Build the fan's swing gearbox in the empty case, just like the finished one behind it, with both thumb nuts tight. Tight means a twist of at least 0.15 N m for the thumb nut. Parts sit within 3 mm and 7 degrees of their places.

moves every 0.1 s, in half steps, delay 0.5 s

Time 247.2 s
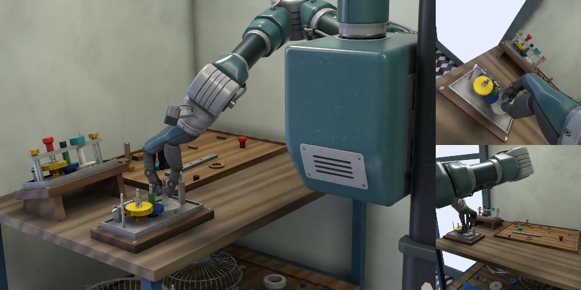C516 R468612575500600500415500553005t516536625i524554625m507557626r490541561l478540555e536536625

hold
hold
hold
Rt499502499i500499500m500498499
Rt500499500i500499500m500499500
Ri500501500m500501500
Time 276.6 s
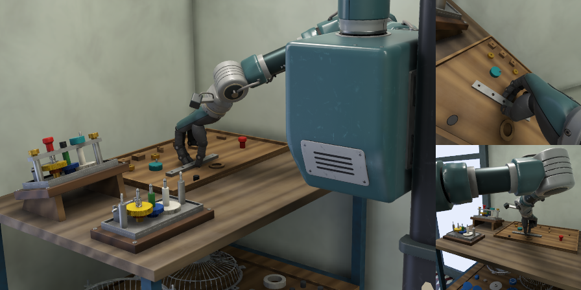C516 R478624657500600500420500560014t515531624i524560625m506560625r490541565l479539559e575544635

Rl500501498
hold
R500500497r500501497l500501498
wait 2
Rr500501498l500501498
hold
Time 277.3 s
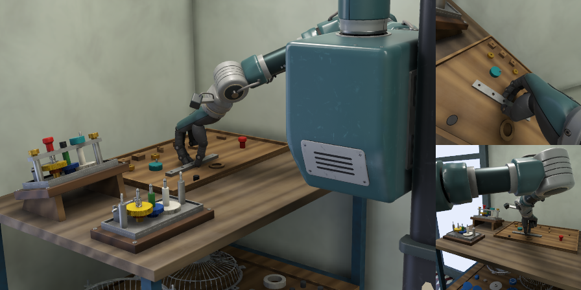C516 R478624657500600500420499560013t515532624i524560625m507560625r490541559l479540554e575544635

R500502497
hold
hold
R500500497
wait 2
R501496496
R501492496
R498488496
R498482496500500500500
R501484496t501509497r500501500
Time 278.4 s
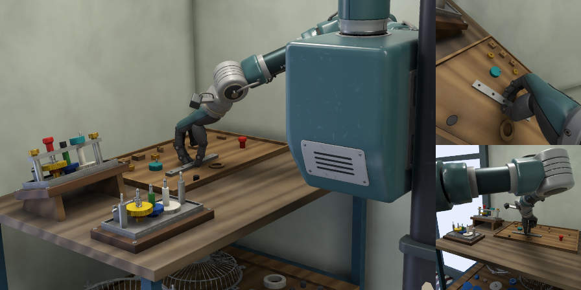C516 R478624657500600500420500560013t515532624i524560625m507560625r490542556l478542551e575544635

R501482499t501510497i499495499
hold
Rt502511497
hold
Rt502512496m499495499
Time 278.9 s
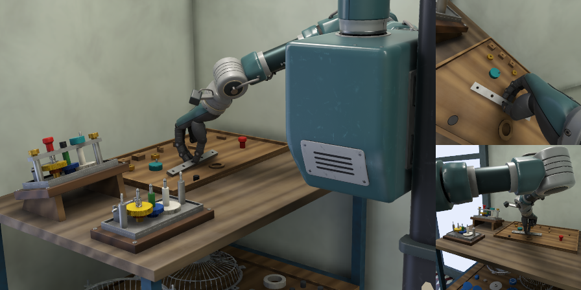C516 R478621657500600500420500560006t515536623i524557624m506558624r490542556l478542551e576543635

R500498494
R498496490500502500500t502512496i499495499m499494499
R496492486499504501500
R494490479496504504500
R494490473493506505500
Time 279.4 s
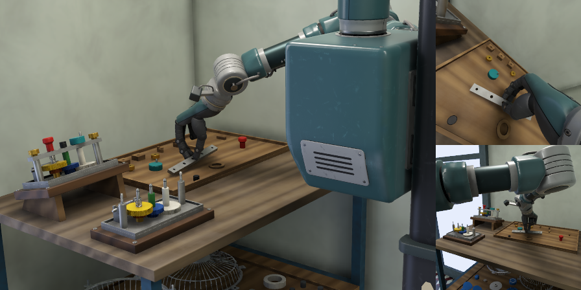C516 R479620657500600500420500560005t515537624i523556625m506557624r490543556l478542550e576543635

R492492466492508506500
R486494458492510506500
R482496457492508506500
R480498456493506505500
R482500454
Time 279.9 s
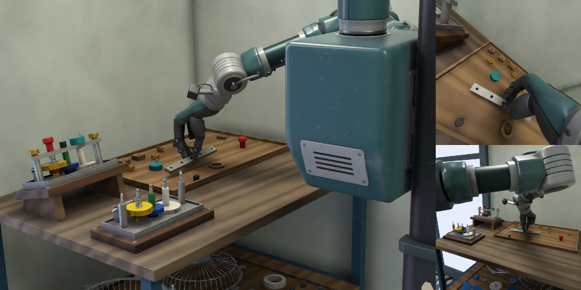C516 R477619654498600498422500562005t515536624i523556625m506557625r490543556l478542550e576543635

R480498453
R482498454e474494499
R483500453
R485500457
R485500457
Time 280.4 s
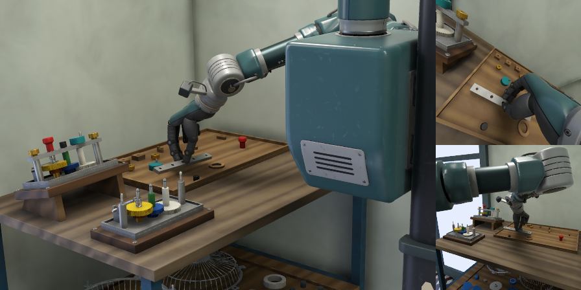C516 R473618643493599491427500568005t515536624i523556625m506557625r490543556l478542550e575543635

R486500461
R489502464
R493504472
R494508479
R496508486
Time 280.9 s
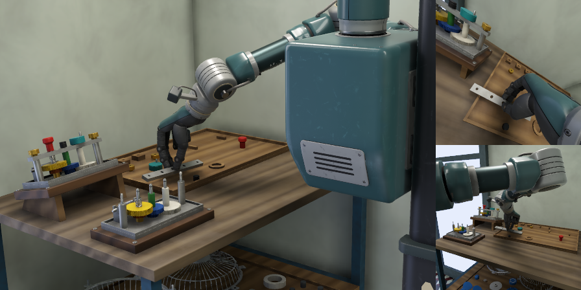C516 R468618632492599491427500568005t515536624i523556625m506557625r490543556l478542550e568543635

R496506489
R498502493
hold
Rt502513495i499494497m500494497
hold
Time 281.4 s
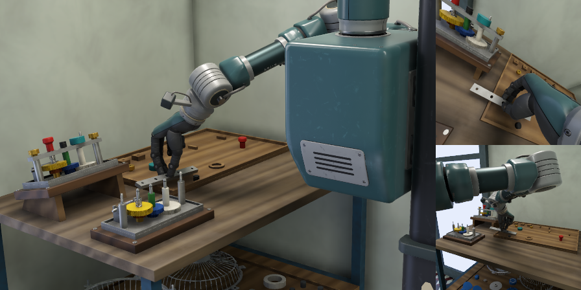C516 R466620624493599491427500568005t515536624i523556625m506557625r490543556l478542550e563543634

hold
R500500497
R500502497
R500504497
hold
